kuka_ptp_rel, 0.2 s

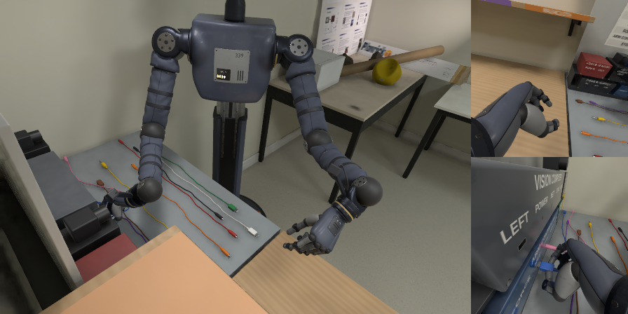R joints 21 11 -19 76 -31 -111 147, 512 -367 51, 34 -39 -85, -68 -73 6, 5, tips 16 33 107, 18 59 109, 6 45 63, -10 43 56, -22 42 51. L joints 40 16 1 64 63 -81 -6, 646 191 204, -21 -67 -71, -96 29 0, 17, tips 15 -24 125, 15 -69 125, 6 -43 74, -10 -40 66, -21 -39 60. Torso joints 761. Base. Camera 1110 37 786, -81 0 -59, -4 100 6

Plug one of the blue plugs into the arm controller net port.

R: PTP_REL {A1 0.06, A2 0.08, A3 0.08, A4 -0.10, A5 0.05, A6 0.12, A7 -0.06}
R: GRIP(0.0)
R: SET_thumb({thumb_x 0.0, thumb_y 3.0, thumb_z -2.0})
R: SET_index({index_x 1.0, index_y -3.0, index_z -2.0})
L: GRIP(16.9)
